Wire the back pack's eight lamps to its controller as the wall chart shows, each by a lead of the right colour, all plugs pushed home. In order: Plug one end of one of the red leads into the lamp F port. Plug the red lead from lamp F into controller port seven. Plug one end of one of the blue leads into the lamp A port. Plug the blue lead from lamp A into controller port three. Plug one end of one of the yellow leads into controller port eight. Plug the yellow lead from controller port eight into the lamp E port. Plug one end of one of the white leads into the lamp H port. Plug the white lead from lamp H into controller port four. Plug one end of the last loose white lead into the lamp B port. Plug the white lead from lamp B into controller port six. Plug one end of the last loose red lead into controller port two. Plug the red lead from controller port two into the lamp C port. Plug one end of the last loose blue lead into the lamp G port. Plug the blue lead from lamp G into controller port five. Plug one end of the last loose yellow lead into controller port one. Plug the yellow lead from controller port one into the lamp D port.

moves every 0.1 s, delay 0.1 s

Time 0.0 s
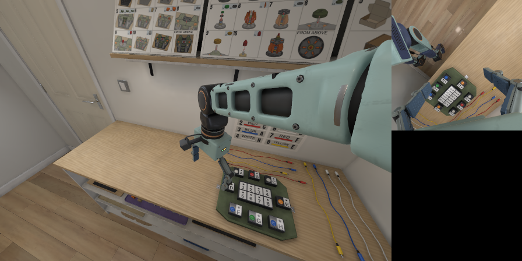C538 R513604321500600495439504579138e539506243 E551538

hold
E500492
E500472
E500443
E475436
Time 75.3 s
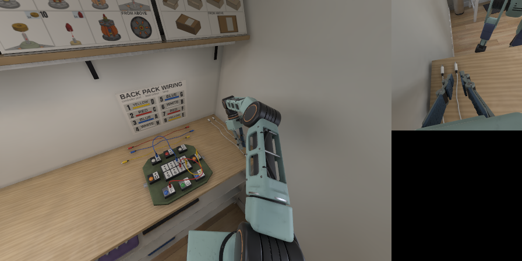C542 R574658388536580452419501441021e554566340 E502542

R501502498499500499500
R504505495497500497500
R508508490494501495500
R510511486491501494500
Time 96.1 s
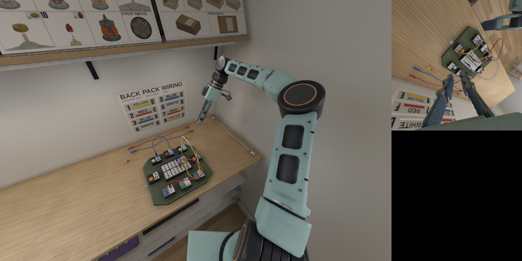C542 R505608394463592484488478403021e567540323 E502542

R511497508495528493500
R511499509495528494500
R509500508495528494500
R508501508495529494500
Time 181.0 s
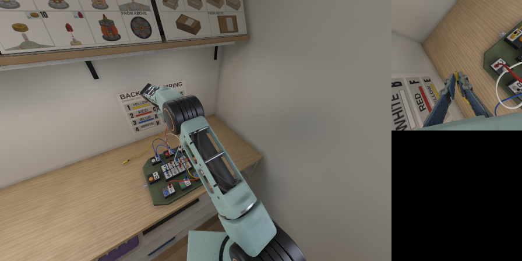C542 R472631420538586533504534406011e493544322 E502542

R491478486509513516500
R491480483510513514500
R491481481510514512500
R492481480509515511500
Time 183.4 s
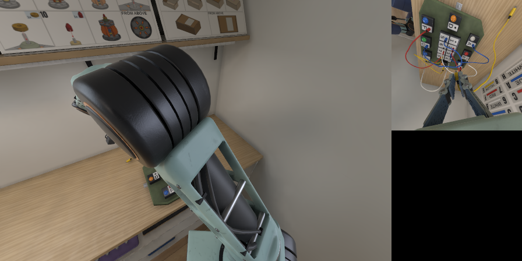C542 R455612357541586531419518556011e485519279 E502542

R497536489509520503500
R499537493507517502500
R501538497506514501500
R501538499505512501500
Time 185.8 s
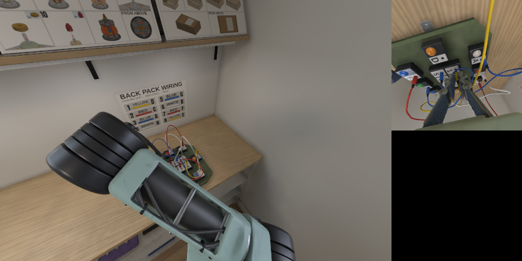C542 R455649352551582527452502588011e466538282 E502542

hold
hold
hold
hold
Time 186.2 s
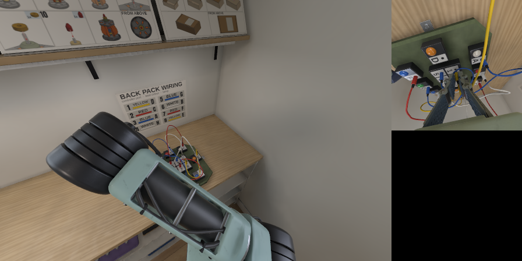C542 R455649352551582527452502588011e466538282 E502542

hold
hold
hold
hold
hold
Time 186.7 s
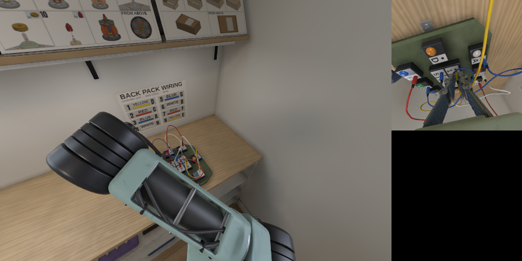C542 R455649352551582527452502588011e466538282 E502542

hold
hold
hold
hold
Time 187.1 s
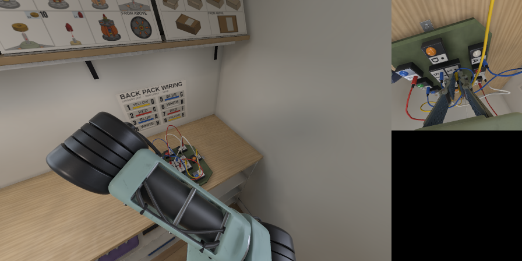C542 R455649352551582527452502588011e466538282 E502542

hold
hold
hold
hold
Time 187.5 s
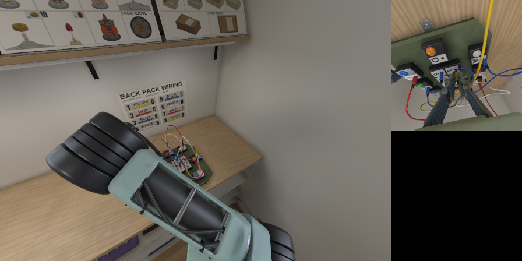C542 R455649352551582527452502588011e466538282 E502542

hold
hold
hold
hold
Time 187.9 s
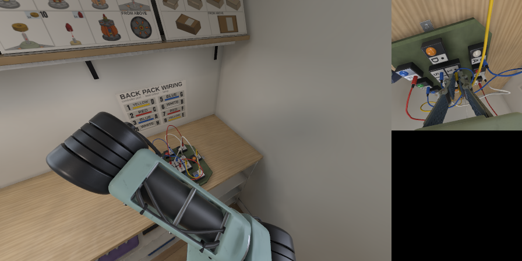C542 R455649352551582527452502588011e466538282 E502542

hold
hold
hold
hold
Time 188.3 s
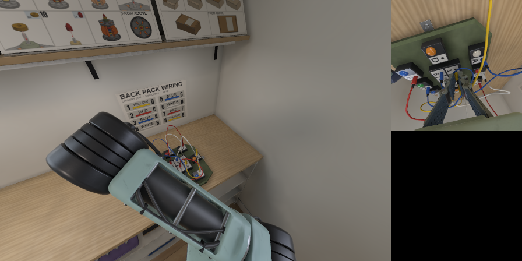C542 R455649352551582527452502588011e466538282 E502542

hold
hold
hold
R500496500
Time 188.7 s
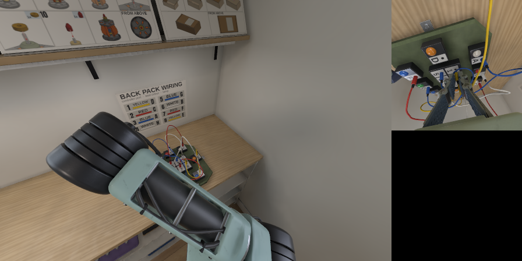C542 R455649352551582527452502588011e466538282 E502542

R500490500
R500481500
R500475499
R499472498
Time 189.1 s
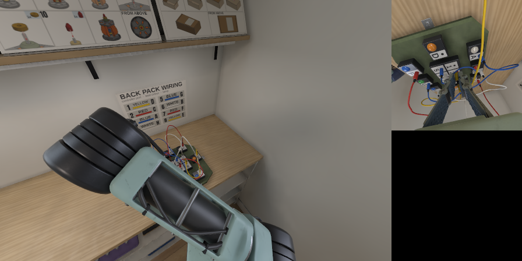C542 R455640352551582527452501587011e468534281 E502542

R496473497
R488479494
R480485489
R475490486
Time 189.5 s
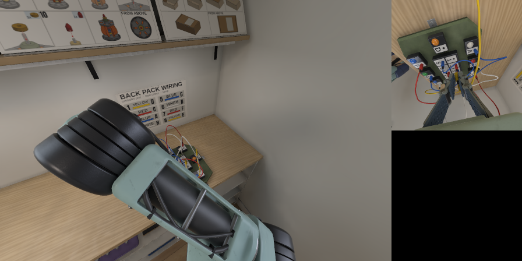C542 R449632348551582527452502588011e470531279 E502542

R474493485
R480496488
R487498492
R494500497
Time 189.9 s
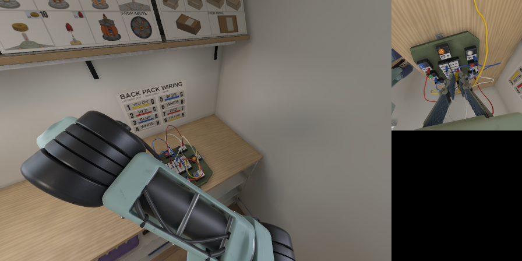C542 R441630344551582527452502588011e467534277 E502542

hold
R500500500
hold
hold
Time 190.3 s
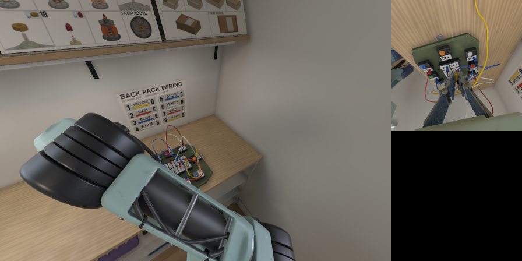C542 R441630344551582527452502588011e466535277 E502542

hold
R501505501
R503510502
R504518503
R505524503501500501500
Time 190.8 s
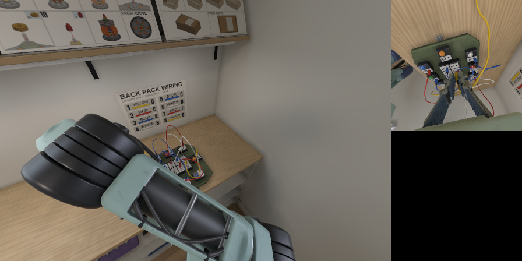C542 R442634345551582527452502588011e465536278 E502542

R505527503
R506527503
R508524505500500501500
R510519506
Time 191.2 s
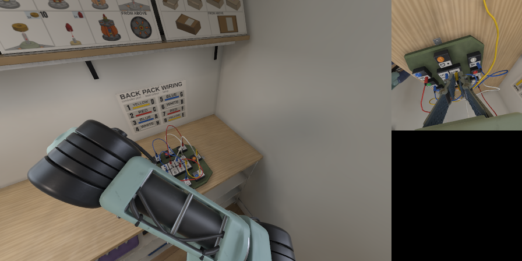C542 R445646346551582527452501588011e463539279 E502542

R512512506
R512507506
R512502507
R513500507
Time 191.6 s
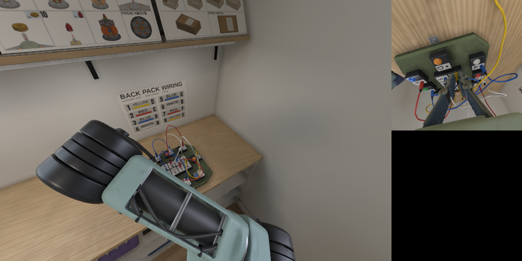C542 R450650349550582527452500588011e464539280 E502542

R513500507
R512500506
R508500505
R506500503
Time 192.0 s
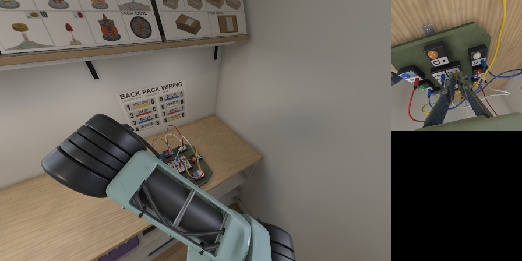C542 R455650352550582527452500588011e466537281 E502542

hold
hold
hold
R499501500
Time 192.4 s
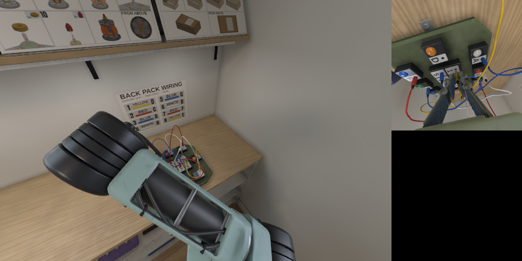C542 R456650352550582527452500588011e466537282 E502542

R498503500
R499507500
R500510500
R500511500
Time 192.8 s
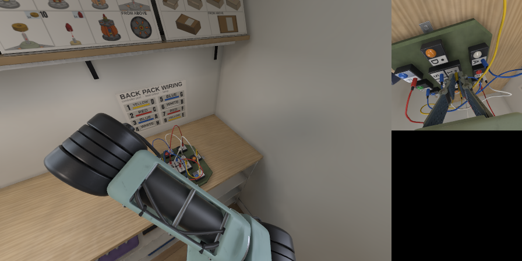C542 R455652352550582527452500588011e465539282 E502542

R500512500500500500500
R500511500
hold
R500504500
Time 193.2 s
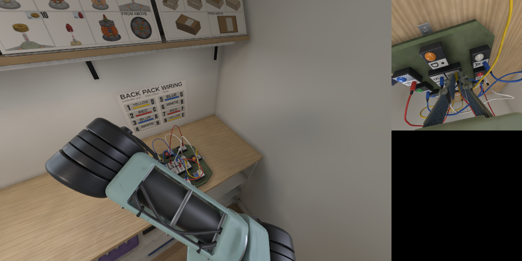C542 R455653352551581528452500588011e463540282 E502542

R500502500
R500501500
hold
hold
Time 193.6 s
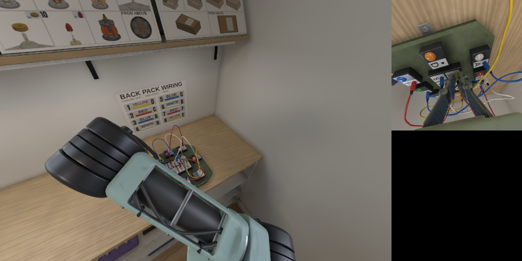C542 R455653352551582528452500588011e464540282 E502542

R500500500
R500498500
hold
hold
R499500500
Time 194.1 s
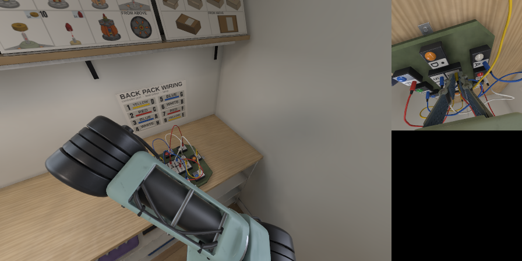C542 R455653352550582527452500588011e464539282 E502542

R499502500501500500515
R499502500501500500510
hold
hold
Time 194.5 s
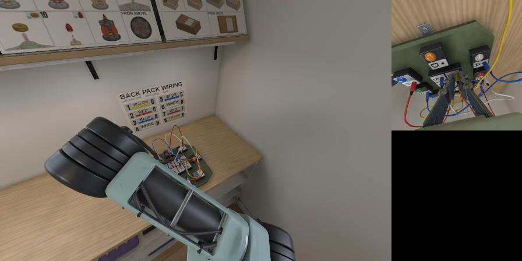C542 R455654352551582528452500588021e464540282 E502542

hold
R499494499
R496487497
R492478495
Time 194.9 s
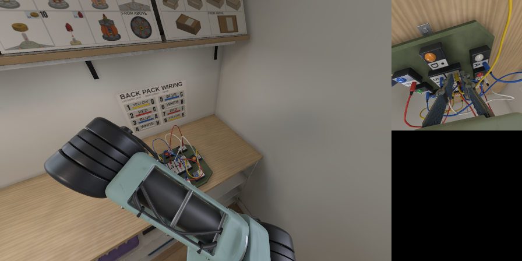C542 R454651351550582528452500588021e465539281 E502542

R489472492499500499500
R486463489499501499500
R485458487499502499500
R483454485498503500500
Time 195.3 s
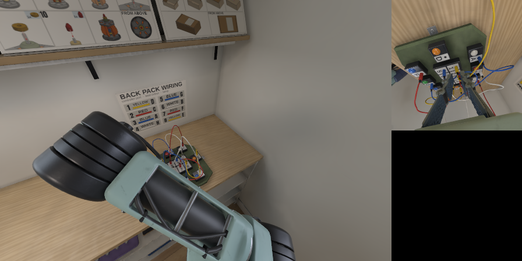C542 R450638348551582527453501588021e468533278 E502542

R479454485497503501500
R473457487495504504500
R467463489494504508500
R462476494493504513500
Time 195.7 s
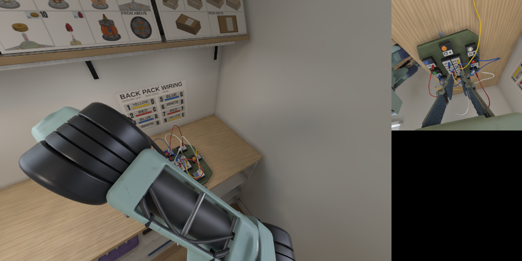C542 R437617341546587519457503590021e470531278 E502542

R460489498492504517500
R461504504491503520500
R463514509491503522500
R468522513492503523500
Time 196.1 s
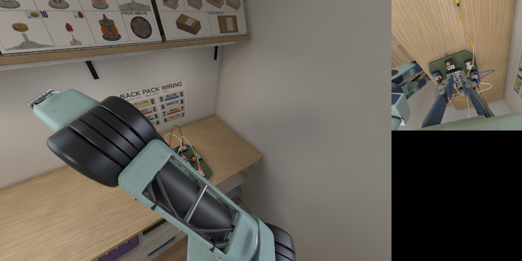C542 R422616341525597507460503592021e472532285 E502542

R471526515492502524500
R475530518492502523500
R478533520492502523500
R481538521491502523500
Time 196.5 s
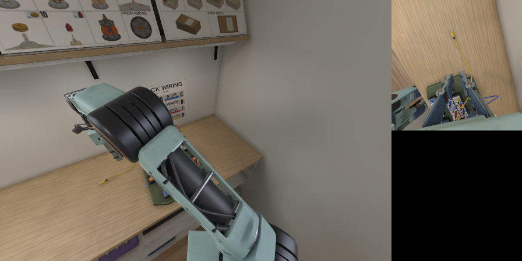C542 R407630348488599493463502593021e477533296 E502542

R483541522491502523500
R485543521493503521500
R488542518494503518500
R491537512496502513500
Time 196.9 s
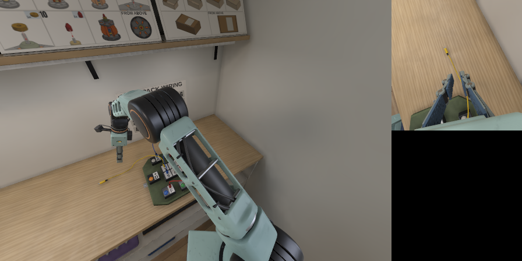C542 R400646355462591484465502594021e482542311 E502542

R494531509498501509500
R496521504499501505500
R498512501
R499505499
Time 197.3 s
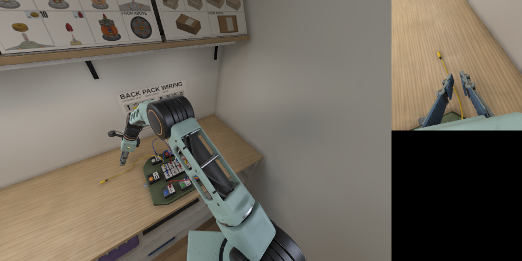C542 R398657358452586481466502594021e484548317 E502542

hold
hold
hold
R496501496499498503500
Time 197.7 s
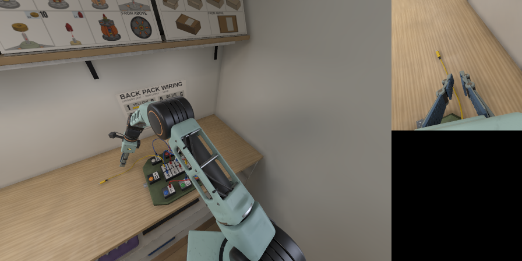C542 R397658358452586482466501594021e484548318 E502542

R490503490498496506500
R485506483496494509500
R480507477494493512500
R477507474493492514500
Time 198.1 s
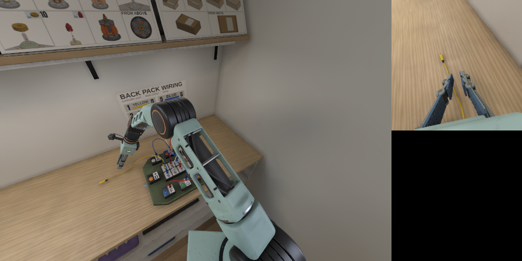C542 R392659352445580475460501591021e486553322 E502542

R476507474493491514500
R477508476493492514500
R479510477493493513500
R484510484495495509500
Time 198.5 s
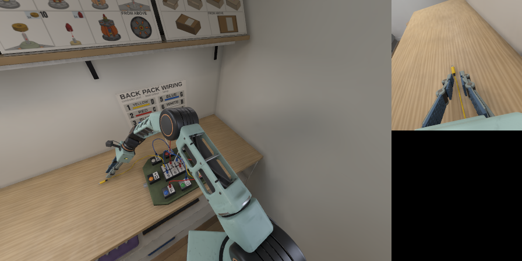C542 R380663340434562458447501585021e487565329 E502542

R490511489497497505500
R495510495
R498507498
R499503500500500501500
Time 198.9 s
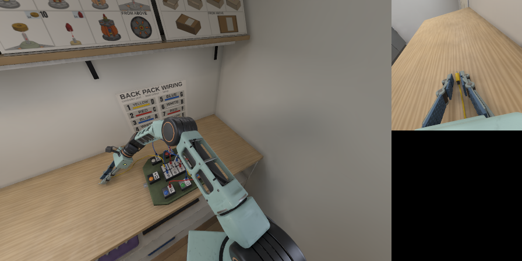C542 R377667337432558455445501583021e486572330 E502542

hold
hold
hold
R500500500500500500479
hold
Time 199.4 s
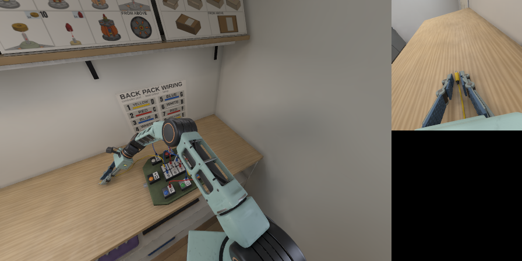C542 R377667337432557455445500583021e486572331 E502542

hold
hold
hold
hold
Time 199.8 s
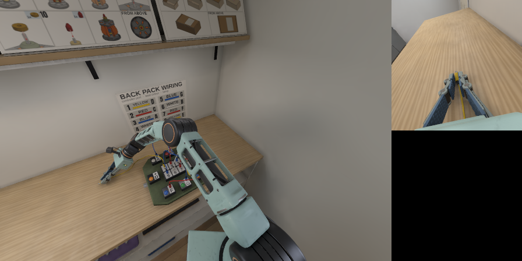C542 R377667337432557455445500583011e486572330 E502542

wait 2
R500496500
R501489500500500499500
R505479500502500496500
R510471500505500492500
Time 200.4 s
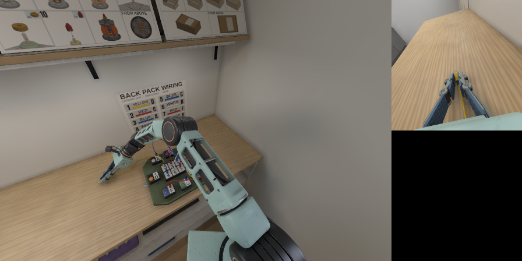C542 R379661337434561456445501584011e486567329 E502542

R518469500508500487500
R525471499510500482500
R530476499511500480500
R533481499512500479500
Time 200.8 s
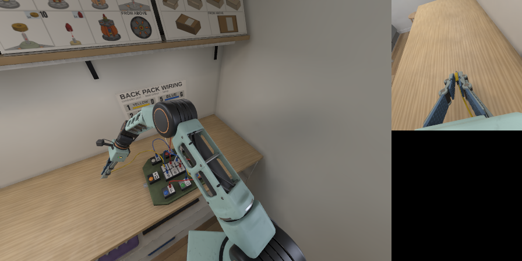C542 R389651337448578465446502584011e485546317 E502542

R534486500512500478500
R533489500512500478500
R534490501513500478500
R534491501513501478500
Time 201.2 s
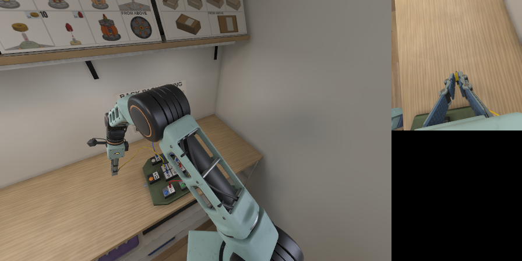C542 R404645338475595481447503585011e481534301 E502542

R534492501512501478500
R534494500512500477500
R535495501512500477500
R536495500512500477500
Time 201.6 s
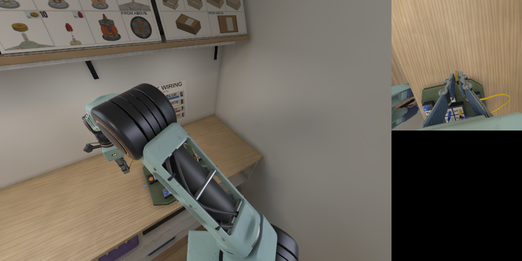C542 R420641338506600499449504586011e475531289 E502542

R538498501512500478500
R538500502512500479500
R537504503511500480500
R534508504509500482500
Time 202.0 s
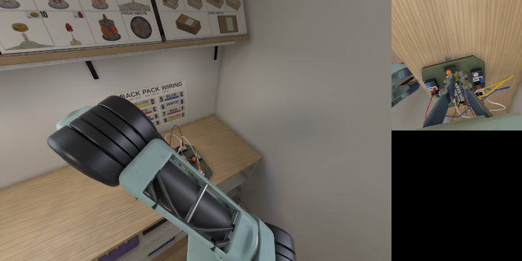C542 R437641339536592515451505587011e470532280 E502542

R526512504507500487500
R518515503504500492500
R509515501502500496500
R503514500
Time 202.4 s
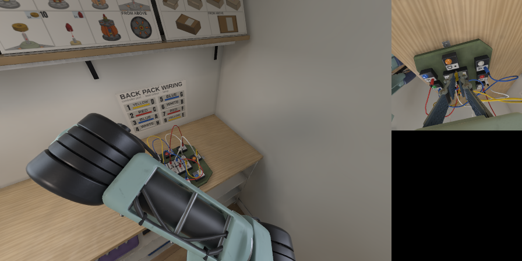C542 R445646341548585521452506587011e465536278 E502542

R500511499
R500507500
R500503500
hold
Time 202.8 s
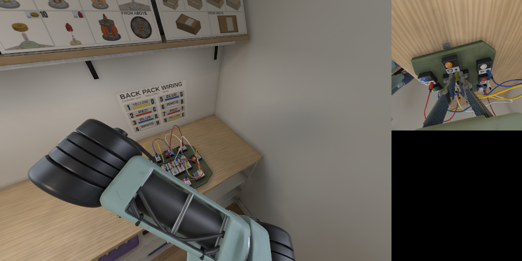C542 R445649341548585521452506587011e464538278 E502542

hold
hold
R499502500504500498500
R499505499507500497500
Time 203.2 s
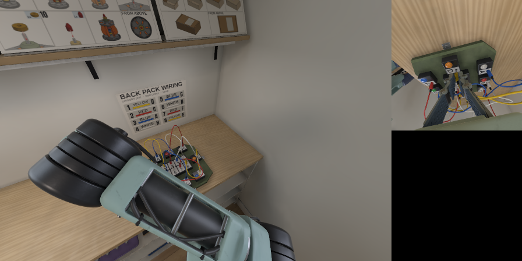C542 R445650340549584524452503588011e463539277 E502542

R499508499
R500510499
R500511501500500500500
R500512501
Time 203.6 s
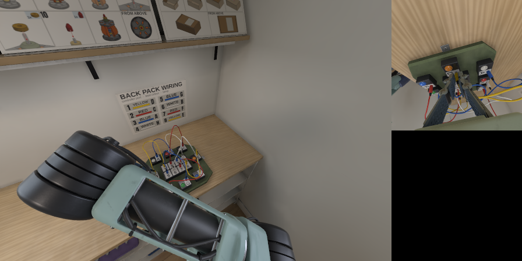C542 R445652341550582526452501588011e461542276 E502542

R500511500
R500506500
R500504500
R500501500
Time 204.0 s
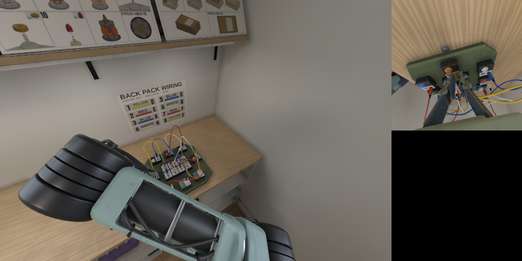C542 R445653341551582527452501588011e460542276 E502542

hold
hold
R500499500
hold
